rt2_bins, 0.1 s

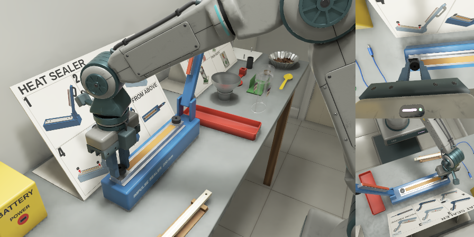R 561 105 99, 0 0 -100, 0 -100 0, 24. Camera 204 443 544, 43 -71 -55, -85 -52 0

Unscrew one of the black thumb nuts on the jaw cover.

0 128 128 128 129 128 108 164
